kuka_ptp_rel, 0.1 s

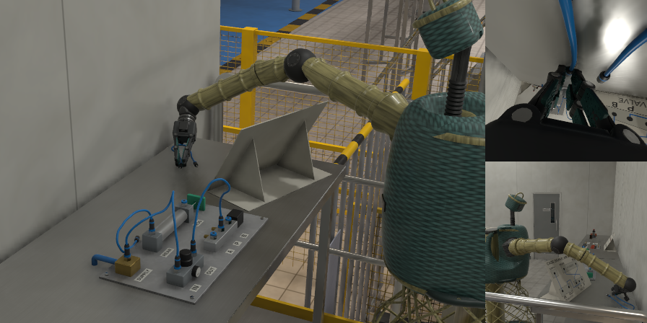R joints 111 48 18 53 14 -85 56, 824 -568 31, 3 82 -57, -100 3 0, 13. Torso joints 639. Base. Camera 526 1764 1036, 3 -92 -40, -100 -5 3

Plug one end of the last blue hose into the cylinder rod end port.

PTP_REL {A1 0.94, A2 0.00, A3 -0.33, A4 0.77, A5 -0.27, A6 0.36, A7 0.38}
GRIP(0.0)
